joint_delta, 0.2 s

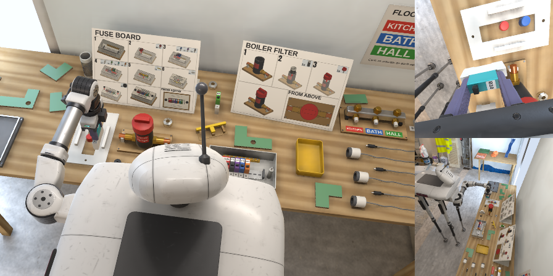R joints -97 95 81 103 84 97 81, 589 353 1033, 1 1 -100, 100 3 1, 44. Torso joints 690. Base. Camera -199 -62 2237, 56 3 -83, 12 -99 5

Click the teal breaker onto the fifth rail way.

R490501491594479497414490 B500500500
